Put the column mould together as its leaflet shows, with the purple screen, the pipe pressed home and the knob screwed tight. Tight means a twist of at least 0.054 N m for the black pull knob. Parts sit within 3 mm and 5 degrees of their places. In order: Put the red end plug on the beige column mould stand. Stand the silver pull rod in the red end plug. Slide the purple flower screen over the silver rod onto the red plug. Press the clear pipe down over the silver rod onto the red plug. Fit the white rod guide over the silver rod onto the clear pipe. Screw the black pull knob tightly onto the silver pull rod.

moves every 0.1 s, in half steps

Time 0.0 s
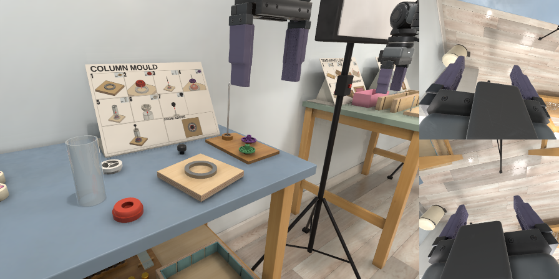C521 R645532450501600500583499556094e671472363 L523514342499600501582501558094e588465280

hold
R495502491 L508506501502498502500
R489504475 L518516502504492501500
R478506452 L537530503507486505500
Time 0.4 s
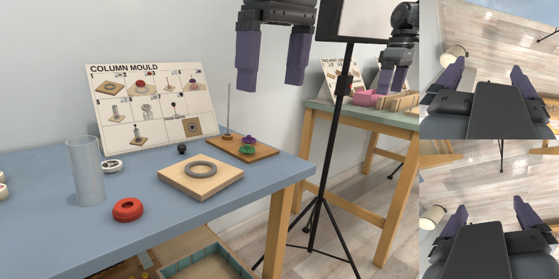C521 R643532446501600500583499556094e672471362 L525516342497600503579500561094e590464279

R461506432 L557544505509480509500
R455508415 L567554506509474511500
R454510407 L570560509511472511500
R454510407 L570562511514472512500e413472420
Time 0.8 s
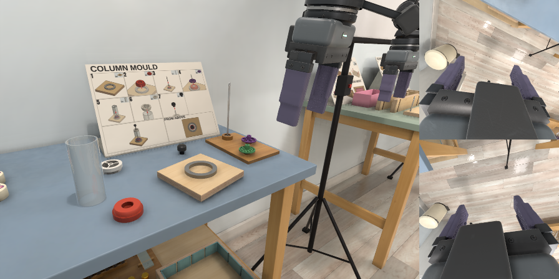C521 R633534427502600500583498556094e681468354 L539528344488599509566501575094e586457262

R457510411 L576562511514470512500e395488449
R464506426 L571558507512472513500e424506489
R475504449 L567556504510474513500e484516520
R488502471 L557544503505478511500e522516528
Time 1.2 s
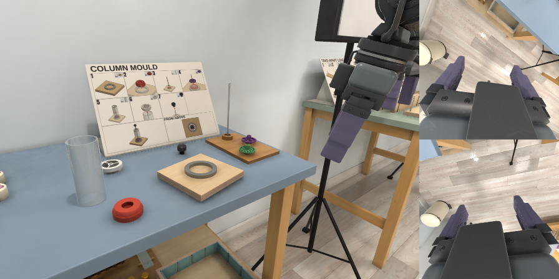C521 R627535413502600500583498556094e692466355 L554541346476596513548501588094e571457257

R495500489 L539530503503484508500e527512523
L519516504503492506500
L506506501
hold
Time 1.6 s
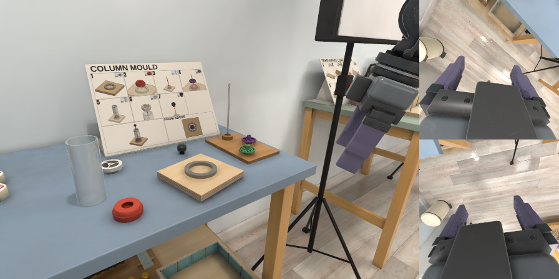C521 R626535412501600500583499556094e692465355 L558544346472595513543501590094e575459261

L500500500
hold
B502501495
B508503484
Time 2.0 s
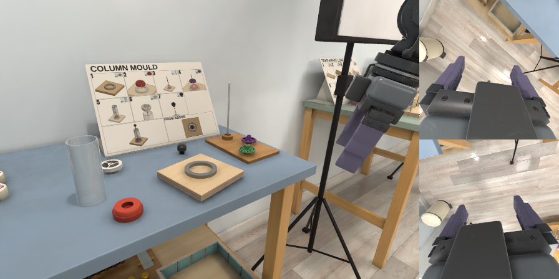C521 R627535413502600500583499555094e692465354 L558544347472595513545501589094e574459261

B516505468
B523507453
B528509441
B532511435
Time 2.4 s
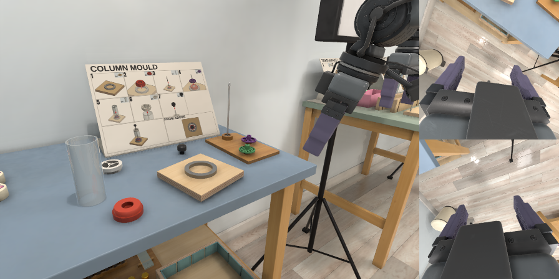C521 R629535417501600500590499544094e686465351 L553544361474595516556501583094e558459274

B533511432
B532510433
B530509438
B526508448
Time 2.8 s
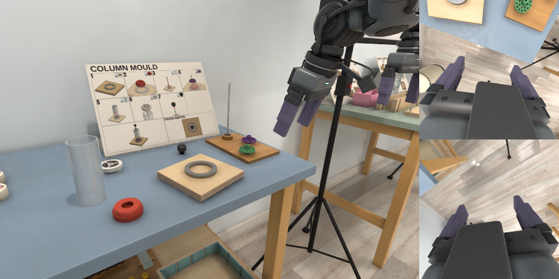C521 R634535423501600499597499525094e676465346 L548544383478595521571501570094e535459297

B519506461
B511504475
hold
hold
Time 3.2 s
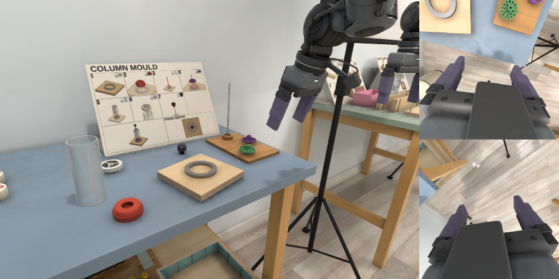C521 R636535425501600499599499517094e672465345 L547544393480595523577501564094e527459308

hold
hold
hold
hold
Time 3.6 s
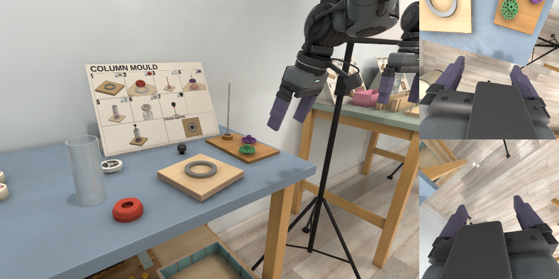C521 R636535425501600499598499517094e673465345 L547544392480595523577501564094e528459307

L485502494500498500500
L468504486
L443510479500496500500
L424514473498494498500
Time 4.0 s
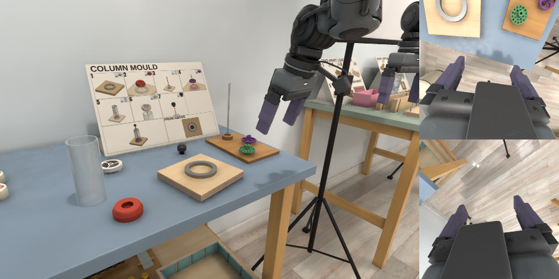C521 R637535425501600499598499517094e673465345 L538546389479595522575501566094e524456304

L411516467498492498500
L407514463500492498500
L404516462500492498500
L402516462500492498500
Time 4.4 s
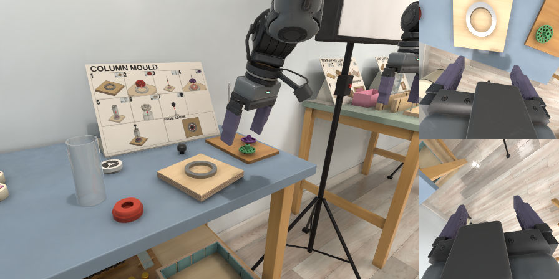C521 R636535425501600499598499517094e672465345 L517549381479596520571501571094e517447295

L405514464498492498500
L407514465498492498500e482478486
L405516466500492498500e479484493
L405518466500492498500e480490499
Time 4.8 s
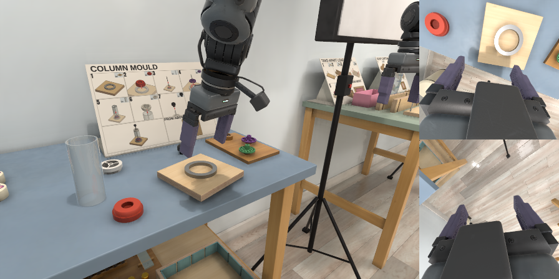C521 R636535425501600499598499517094e672465345 L496552373479596518566501575094e514442292

L409518467498492498500
L409516469498492500500
L405514468500492500500
L407514465500492498500
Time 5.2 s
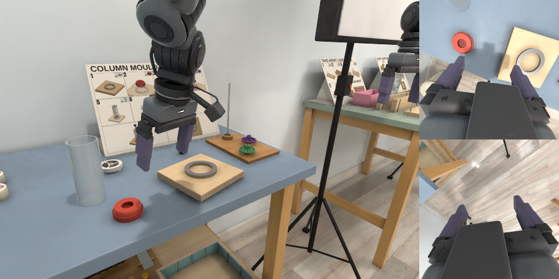C521 R636535425501600499598499517094e672465345 L475556366479596516561501579094e509441293

L411514465498492498500
L421514468498494500500e468498514
L440510475500496500500
L458506483500496498500
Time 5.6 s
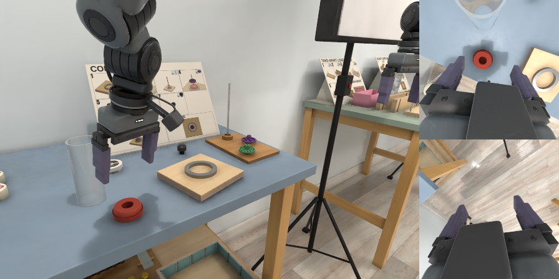C521 R636535425501600499598499517094e673465345 L460559360479597514558501582094e503441296

L479504491
hold
hold
hold
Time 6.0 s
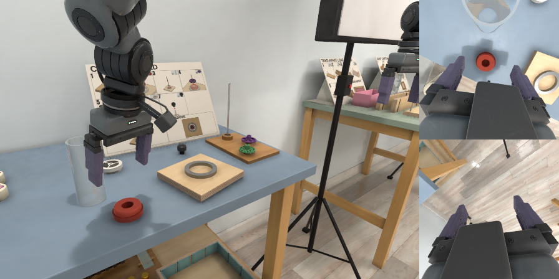C521 R636535425501600499598499517094e673465345 L458559359479597514557500582094e502441297

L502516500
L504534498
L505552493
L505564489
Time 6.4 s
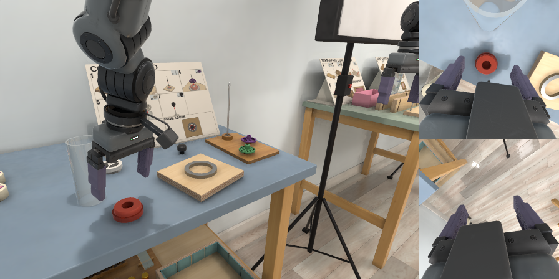C521 R636535425501600499598499517094e673465345 L459568358479597514557500582094e503445300

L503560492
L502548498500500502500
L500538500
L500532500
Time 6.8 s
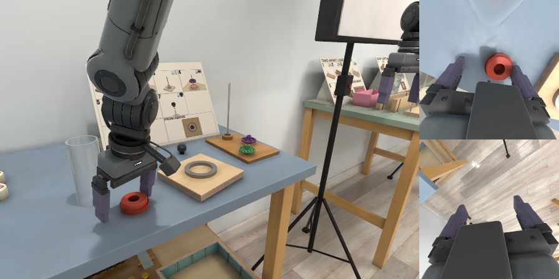C521 R636535425501600499598499517094e673465345 L459577357478597514557501582094e504451306

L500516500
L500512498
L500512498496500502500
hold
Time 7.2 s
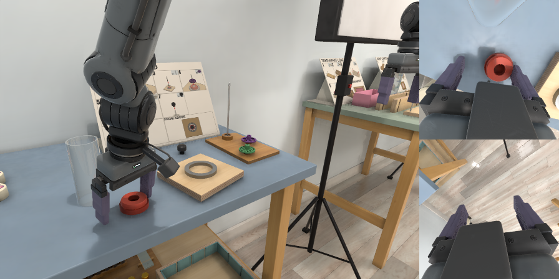C521 R636535425501600499598499517094e673465345 L459578357480597516558499582094e504451307

L500508498
L500498498
L498484498
L498470500
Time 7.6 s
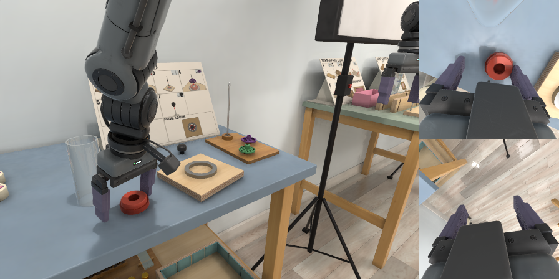C521 R637535425501600499598499517094e673465345 L459576357479597514557500582094e504451306

L496462500
L500458500
L500456500
L500460498
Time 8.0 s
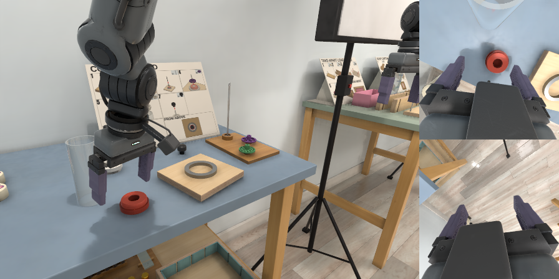C521 R636535425501600499598499517094e673465345 L459567357478597514557501582094e504446301

L500468502e492480485
L504492514500494498500
L505514524498490496500
L509538525498488496500
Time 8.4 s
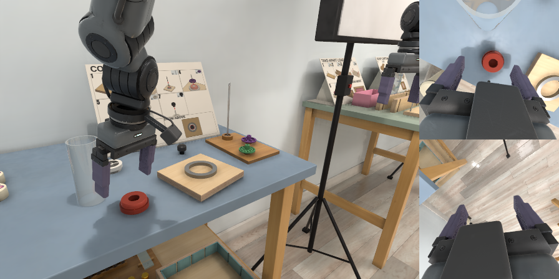C521 R636535425501600499598499517094e672465345 L460566361479597512553501585094e503446301

L508552517498486496500
L505550507
L498538502
L498530498
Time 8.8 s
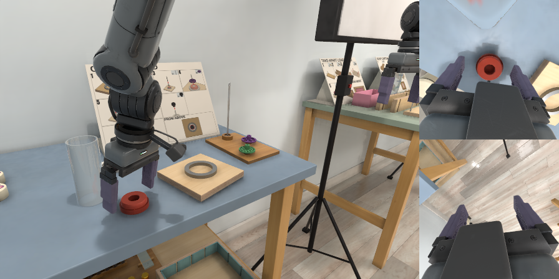C521 R636535425501600499598499517094e673465345 L460576362480598510549501587094e504453309

L502526500
hold
L500504500
hold
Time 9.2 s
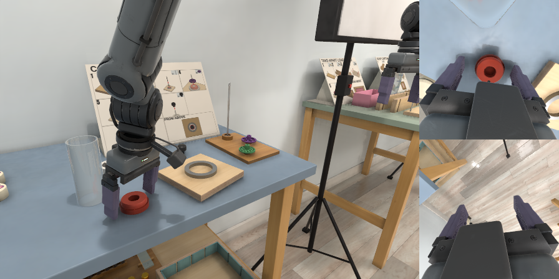C521 R636535425501600499598499517094e673465345 L460579362480598510549501587094e505454311

hold
L500500500500500500460
L500500500500500500460
L500500500500500500460
hold
L500500500500500500460
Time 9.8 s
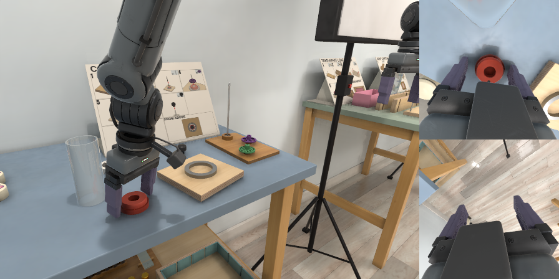C521 R636535425501600499598499517094e673465345 L460579362480597510549501587081e505454311

hold
hold
hold
hold
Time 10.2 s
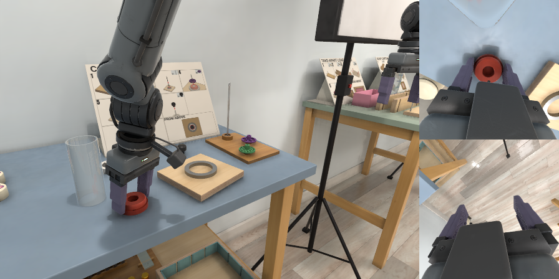C521 R636535425501600499598499517094e672465345 L460579362480597510549501587059e505454311

hold
L500498500
L500488500
L502476504500498500500
L514468512500494500500
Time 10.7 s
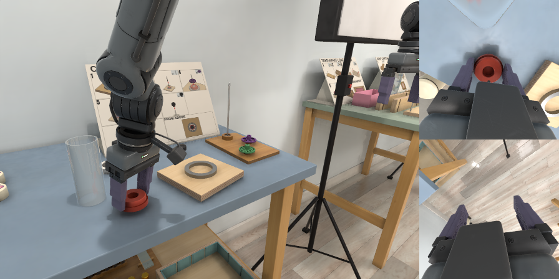C521 R636535425501600499598499517094e672465345 L461576362480597510548501588059e505453309

L529462523500490500500
L545460539500486500500
L557462553500484500500
L566468562500484500500e531514502
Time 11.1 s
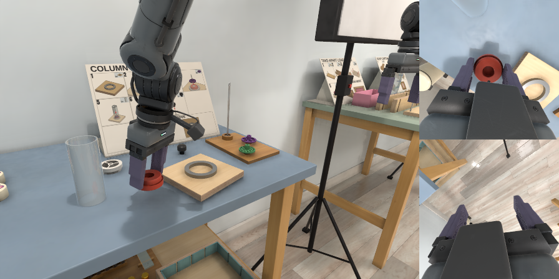C521 R636535425501600499598499517094e672465345 L470568370479597508540501592059e511453306

L569478564500484500500e528518511
L569492566500482500500
L569504564500482500500
L564514558500484500500
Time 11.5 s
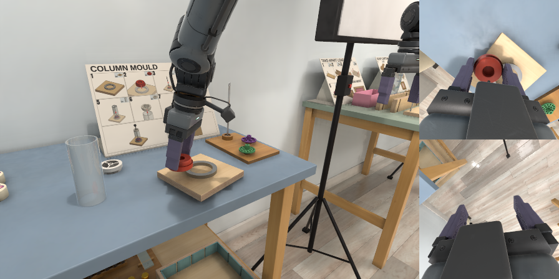C521 R636535425501600499598499517094e673465345 L485566385478598505527501596059e517459310

L555522550500486500500
L539522537500490500500
L525516523500494500500
L511508511500496500500
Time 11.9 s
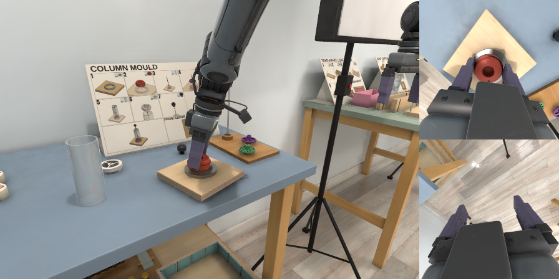C521 R636535425501600499598499517094e673465345 L494570393478598503519502598059e520463317

hold
L500500500
hold
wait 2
L500502500
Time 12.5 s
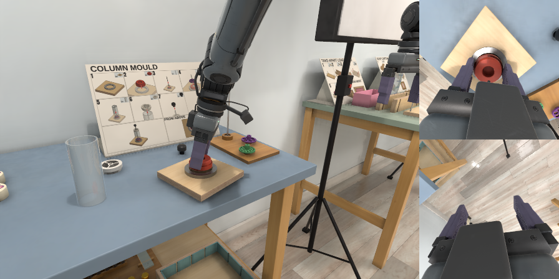C521 R636535425501600499598499517094e673465345 L494570393478598503518501598059e520463318

L500504500
L500506502
L500506502
L500508500
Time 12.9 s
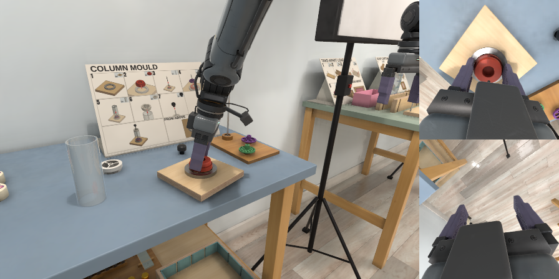C521 R636535425501600499598499517094e673465345 L494571394478598503518502598059e520464319

L500508500
L500508500
L498506500
L498504500
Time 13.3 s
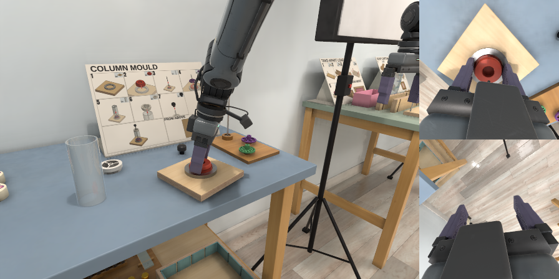C521 R636535425501600499598499517094e673465345 L494573394478598503518502598059e520464319

hold
hold
L500500500500500500522
hold
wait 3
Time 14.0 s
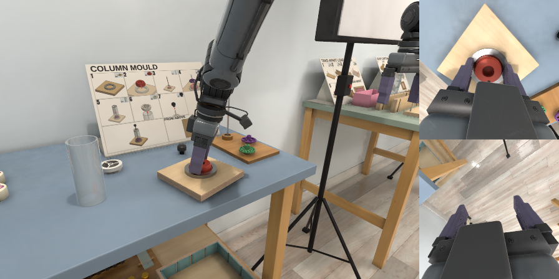C521 R636535425501600499598499517094e673465345 L494573394478598503518501598068e520464320

hold
L500502500
hold
L500492500
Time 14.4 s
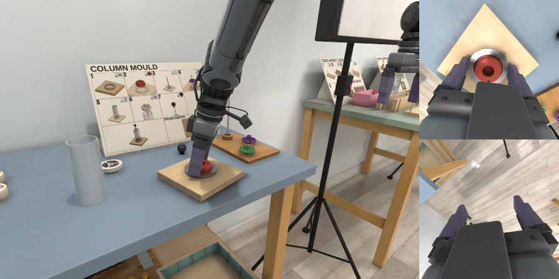C521 R636535425501600499598499517094e673465345 L494573394478598503518501598081e520464320

L500476500
L505464509500502504500
L515460522501506508500e474490489
L528464545504510514500
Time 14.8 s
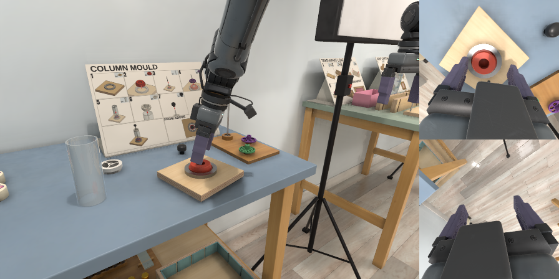C521 R636535425501600499598499517094e673465345 L496565397474596504521501598081e518463317

L539472570504514520500
L551480588507516521500
L554490594507518521500
L554498594507518523500
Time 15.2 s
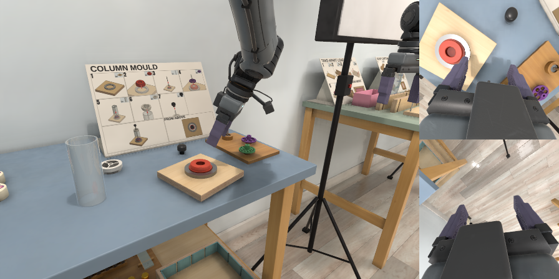C521 R636535425501600499598499517094e673465345 L507562416460591513533501594081e507465331

L552502596509518523500
L554504596509518521500
L556506594511518521500
L554504594511518521500
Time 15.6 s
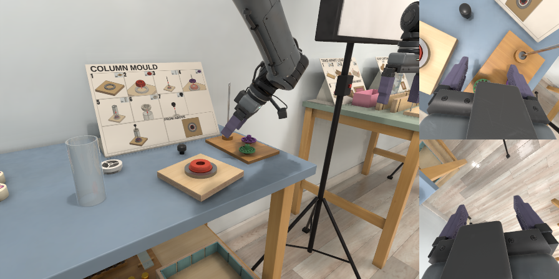C521 R636535425501600500598499517094e673465345 L519563437448581526546501589081e511470356

L550502591510516519500e554504592
L542498577510514515500
L531498555507510511500
L520500530505506507500
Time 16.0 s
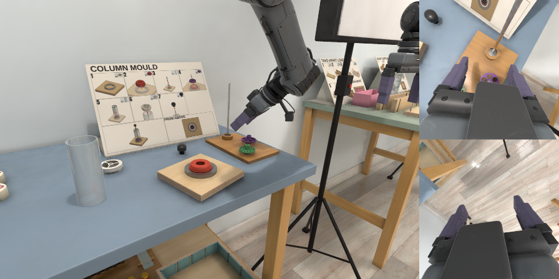C521 R636535425501600499598499517094e673465345 L527563452442573536553501585081e522470372

L509500511
hold
hold
L500500500
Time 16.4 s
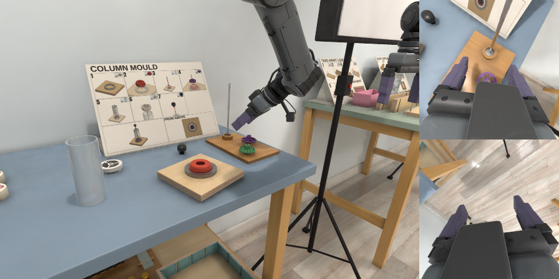C521 R636535425501600499598499517094e673465345 L527562453442573537554500584081e524470374

L493504505
L479510513
L470516518
L467518522
